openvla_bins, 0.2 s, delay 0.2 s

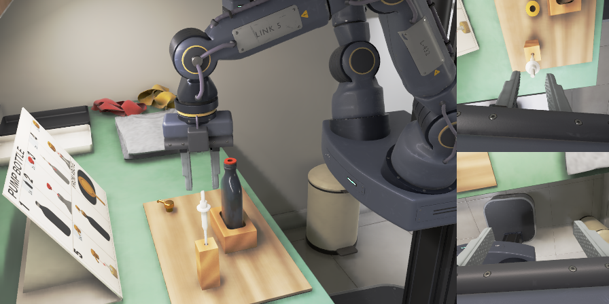R 22 -276 1242, 4 90 43, -22 -41 88, 110. L -46 50 828, 4 90 44, 100 -6 3, 34. Base. Camera 633, -4 -90 -43

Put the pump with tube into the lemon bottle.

128 128 128 128 128 128 255 128 138 133 128 128 128 79 128 128 128
